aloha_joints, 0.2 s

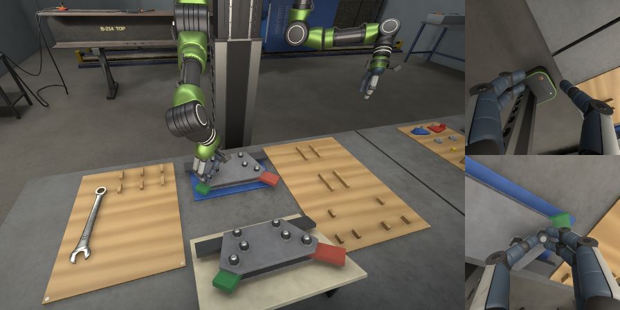R joints 13 29 43 25 -100 43, 561 -290 51, 1 -4 -100, 54 -84 4, 7, tips 0 -14 143, 12 13 145, -12 8 144. L joints 52 -6 108 40 -98 101, 349 452 164, -1 0 -100, 83 -56 0, 55, tips 0 37 146, 12 -35 146, -12 -36 146. Torso joints 843. Base. Camera 1049 -375 537, -73 24 -63, 29 96 4
[0.914, -0.101, 1.888, 0.701, -1.703, 1.756, 0.44, 0.000, 0.037, 0.146, 0.012, -0.035, 0.146, -0.012, -0.036, 0.146, 0.226, 0.508, 0.750, 0.437, -1.752, 0.747, 0.06, 0.000, -0.014, 0.143, 0.012, 0.013, 0.145, -0.012, 0.008, 0.144, 0.843, 0.000, 0.000, 0.000]

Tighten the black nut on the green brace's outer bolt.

[0.913, -0.101, 1.888, 0.701, -1.702, 1.756, 0.44, 0.000, 0.037, 0.146, 0.012, -0.035, 0.146, -0.012, -0.036, 0.146, 0.270, 0.367, 0.980, 0.657, -1.505, 1.293, 0.00, 0.000, 0.016, 0.125, 0.012, -0.013, 0.132, -0.012, -0.010, 0.135, 0.843, 0.000, 0.000, 0.000]
